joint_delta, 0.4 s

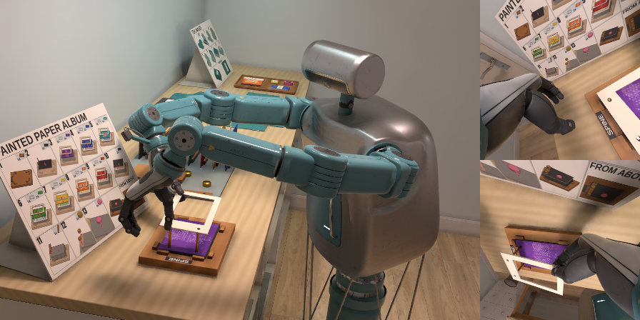R joints 111 6 -93 43 137 -83 106, 599 70 104, -37 91 -18, 1 -19 -98, 0, tips 15 41 123, 21 52 125, 5 53 125. L joints 121 30 -94 51 96 -76 4, 703 261 121, -19 6 -98, -93 30 20, 50, tips 15 -14 124, 21 -79 125, 4 -79 125. Torso joints 157. Base. Camera 933 1384 717, -32 -88 -35, -95 31 9

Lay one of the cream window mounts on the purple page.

R492501500503496506497500t505534481i499477487m500486492 L500500500500500500500499t500500500i500500500m500500500
